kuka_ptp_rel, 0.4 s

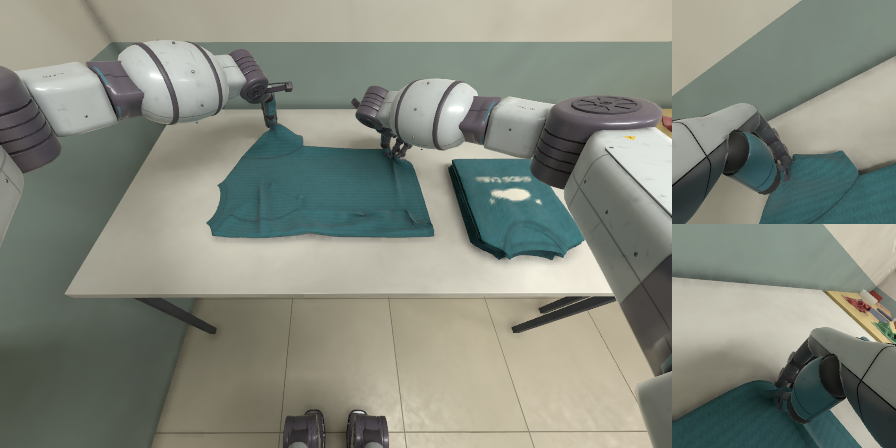R joints 100 24 -100 68 -131 87 -65, 889 -199 830, 1 -2 -100, 46 -89 2, 0, tips 22 49 151, 30 69 154, 6 70 153. L joints 107 34 -102 72 55 -52 65, 953 220 908, 3 0 -100, -98 -17 -3, 0, tips 21 -55 151, 29 -70 154, 6 -67 153. Torso joints 486. Base. Head 0 56. Camera 183 0 1438, 56 0 -83, 0 -100 0

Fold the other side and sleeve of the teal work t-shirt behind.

R: PTP_REL {A1 1.08, A2 1.65, A3 -0.29, A4 3.27, A5 -0.42, A6 -0.26, A7 -1.27}
R: GRIP(0.4)
R: SET_thumb({thumb_x -0.1, thumb_y 1.3, thumb_z -0.7})
R: SET_index({index_x 0.4, index_y -0.9, index_z -0.7})
R: SET_middle({middle_x 0.0, middle_y -1.1, middle_z -1.0})
